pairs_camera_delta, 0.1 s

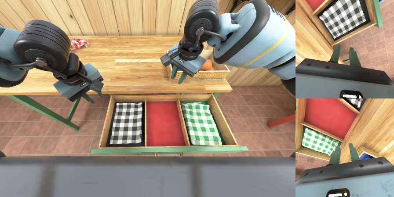R 124 -85 415, 0 46 89, -68 -65 33, 28. L -200 -5 379, -1 46 89, -67 66 -35, 28. Base. Head 0 55. Camera 1248, 0 -57 -82

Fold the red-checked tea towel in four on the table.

R: position x=+0 y=+0 z=+0 | L: position x=+0 y=+0 z=+0 | base forward=+4 left=+36 turn_left=+0.0
